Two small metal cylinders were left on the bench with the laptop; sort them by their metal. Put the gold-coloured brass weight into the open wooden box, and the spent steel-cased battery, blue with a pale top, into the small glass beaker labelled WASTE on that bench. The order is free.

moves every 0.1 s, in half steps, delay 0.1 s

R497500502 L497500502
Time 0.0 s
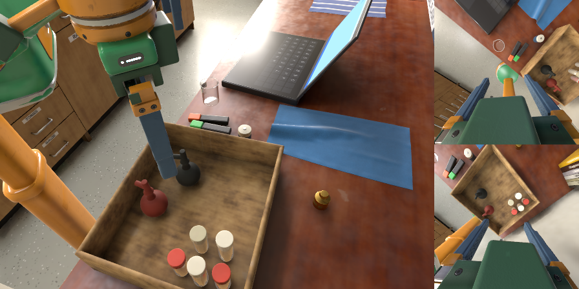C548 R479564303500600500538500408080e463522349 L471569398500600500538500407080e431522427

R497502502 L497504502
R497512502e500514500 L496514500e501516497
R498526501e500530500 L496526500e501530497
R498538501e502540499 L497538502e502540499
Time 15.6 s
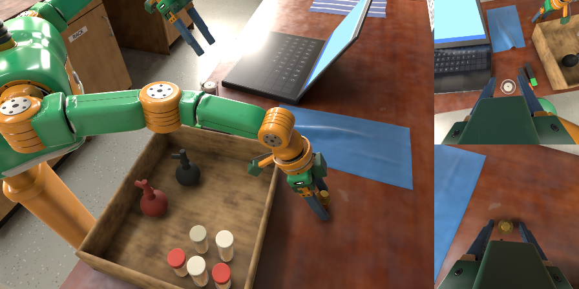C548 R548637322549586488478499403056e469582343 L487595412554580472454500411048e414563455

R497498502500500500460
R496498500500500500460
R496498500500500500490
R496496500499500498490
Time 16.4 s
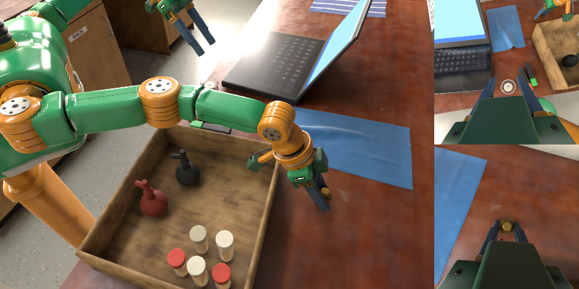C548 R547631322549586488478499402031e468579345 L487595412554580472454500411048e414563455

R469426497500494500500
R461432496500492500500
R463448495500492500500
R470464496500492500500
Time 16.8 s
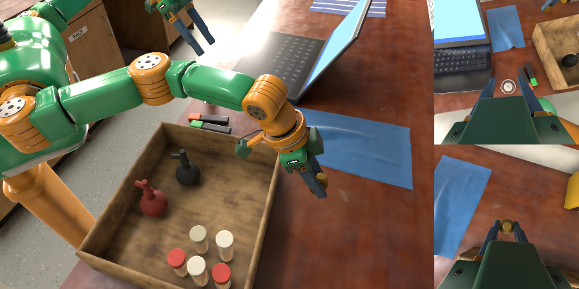C548 R542618321550586491483500401031e467572350 L487595412554580472454500411048e414563455

R481480499
hold
hold
hold
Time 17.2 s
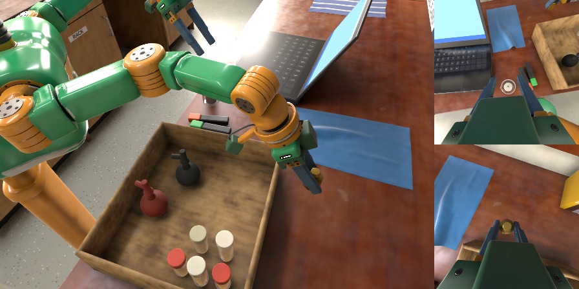C548 R539614321550586493486500401031e465569352 L487595412554580472454500411048e414563455

R476490495500496500500
R454482491500490500500
R431474490498482501500
R413470487499478503500
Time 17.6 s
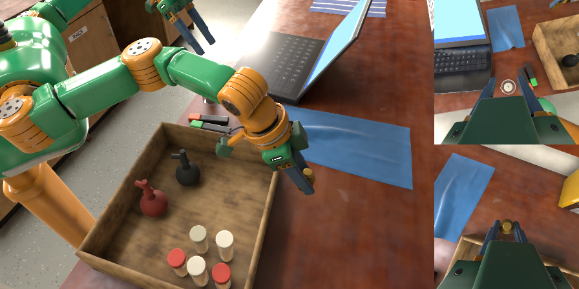C548 R533612320551586495491500400031e464568355 L487595412554580472454500411048e414563455

R401476486499476503500
R398488486499474503500
R403516485499476503500
R411546488500478504500
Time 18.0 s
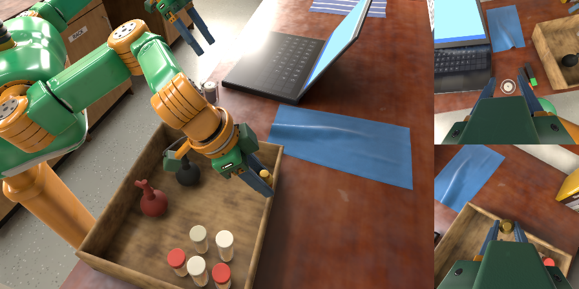C548 R513608316552586504509499400031e460562359 L487595412554580472454500411048e414563455

R432572489500482504500
R455588493500488504500
R473586497499494503500
R485570497
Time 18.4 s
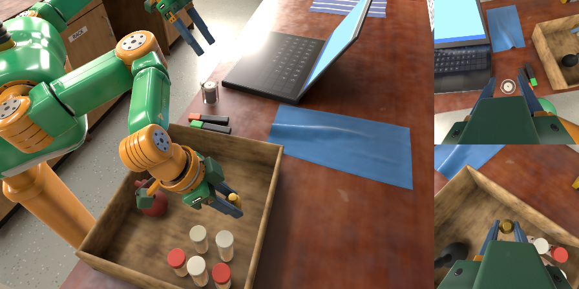C548 R501625315550586510521500402031e462567358 L487595412554580472454500411048e414563455

R490550499
R493530499
R494512501
hold
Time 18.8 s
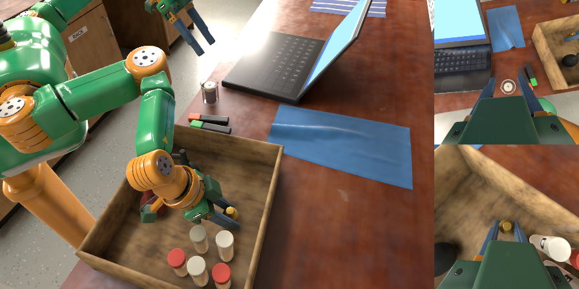C548 R500635314549586510521500402031e463574358 L487595412554580472454500411048e414563455

hold
hold
R497500499500500500519
hold
hold
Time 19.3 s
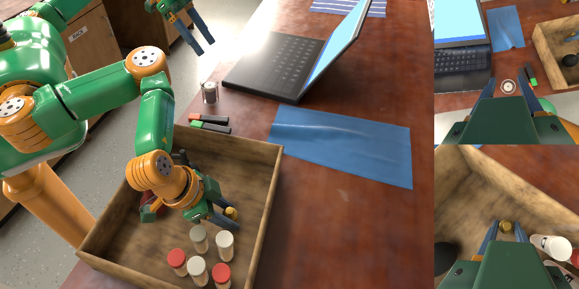C548 R499635314549586510521500402045e463574358 L487595412554580472454500411048e414563455

R498500501
R498490501
R498472501
R497448499
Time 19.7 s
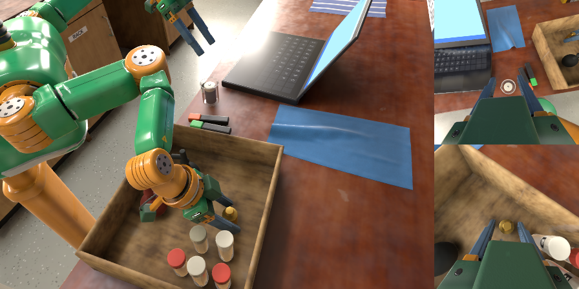C548 R499633314549587510521500402050e463574358 L487595412554580472454500411048e414563455

R497424499
R497412499
R498408501
R500422500
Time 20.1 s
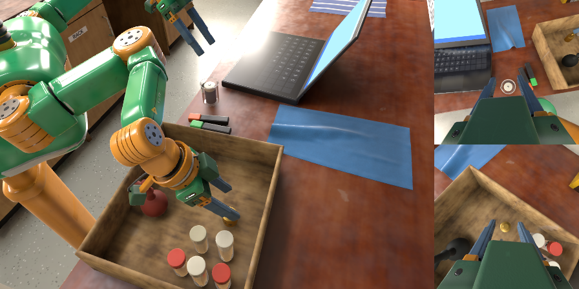C548 R499617314549587510521499402050e461565358 L487595412554580472454500411048e414563455

R500444500
R500466500
hold
R497496499
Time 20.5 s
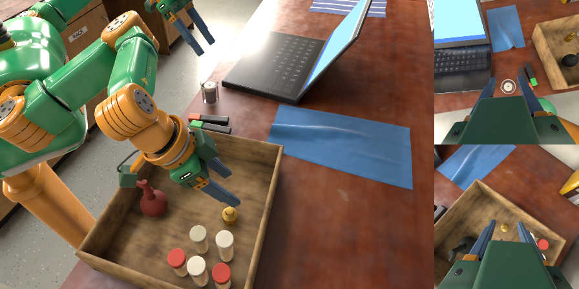C548 R500606314549587510521499402050e459558358 L487595412554580472454500411048e414563455

hold
hold
hold
hold
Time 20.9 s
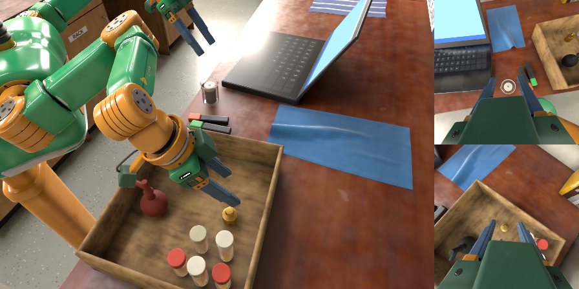C548 R499606314549587510521500402050e459558358 L487595412554580472454500411048e414563455

hold
hold
hold
hold
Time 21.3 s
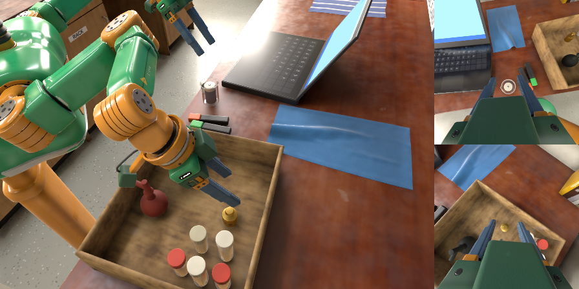C548 R499606314549587510521500402050e459558358 L487595412554580472454500411048e414563455

hold
hold
hold
hold
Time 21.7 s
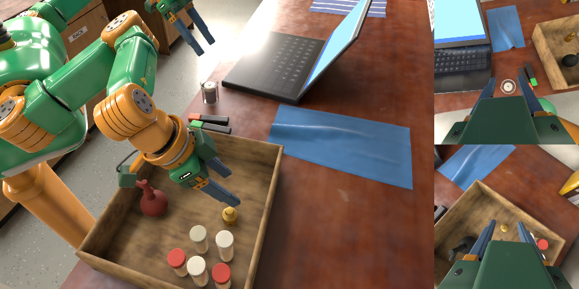C548 R499606314549587510521500402050e459558358 L487595412554580472454500411048e414563455

done
